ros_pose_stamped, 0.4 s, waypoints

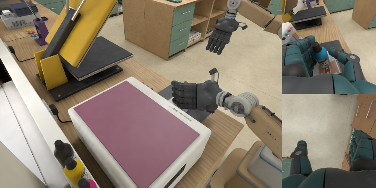R 662 -241 113, 0 0 -100, 0 100 0, 156, tips 0 -96 181, 43 93 184, 14 93 184, -14 93 184, -43 93 184. L 535 336 121, 92 -10 -38, -15 -98 -12, 41, tips 0 11 173, 43 -55 184, 14 -55 184, -14 -55 184, -43 -55 184. Camera 227 895 635, 55 -50 -67, -67 -74 0
right_pose: {position: {x: 0.6621, y: -0.2414, z: 0.1131}, orientation: {x: 0.000, y: -1.000, z: 0.001, w: 0.001}}
right_gripper: {position: 0.1564}
right_thumb: {thumb_x: 0.0000, thumb_y: -0.0958, thumb_z: 0.1806}
right_index: {index_x: 0.0427, index_y: 0.0929, index_z: 0.1837}
right_middle: {middle_x: 0.0142, middle_y: 0.0929, middle_z: 0.1837}
right_ring: {ring_x: -0.0142, ring_y: 0.0929, ring_z: 0.1837}
right_little: {little_x: -0.0427, little_y: 0.0929, little_z: 0.1837}
left_pose: {position: {x: 0.5347, y: 0.3363, z: 0.1205}, orientation: {x: -0.824, y: 0.098, z: -0.558, w: 0.008}}
left_gripper: {position: 0.0409}
left_thumb: {thumb_x: 0.0000, thumb_y: 0.0113, thumb_z: 0.1732}
left_index: {index_x: 0.0427, index_y: -0.0554, index_z: 0.1839}
left_middle: {middle_x: 0.0142, middle_y: -0.0554, middle_z: 0.1839}
left_ring: {ring_x: -0.0142, ring_y: -0.0554, ring_z: 0.1839}
left_little: {little_x: -0.0427, little_y: -0.0554, little_z: 0.1839}

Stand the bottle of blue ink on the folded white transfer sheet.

right_pose: {position: {x: 0.6621, y: -0.2413, z: 0.1129}, orientation: {x: 0.000, y: -1.000, z: 0.002, w: 0.001}}
left_pose: {position: {x: 0.5005, y: 0.3478, z: 0.1481}, orientation: {x: -0.824, y: 0.095, z: -0.559, w: 0.011}}
left_gripper: {position: 0.1162}
left_thumb: {thumb_x: 0.0000, thumb_y: 0.0654, thumb_z: 0.1798}
left_index: {index_x: 0.0427, index_y: -0.0779, index_z: 0.1830}
left_middle: {middle_x: 0.0142, middle_y: -0.0779, middle_z: 0.1830}
left_ring: {ring_x: -0.0142, ring_y: -0.0779, ring_z: 0.1830}
left_little: {little_x: -0.0427, little_y: -0.0779, little_z: 0.1830}
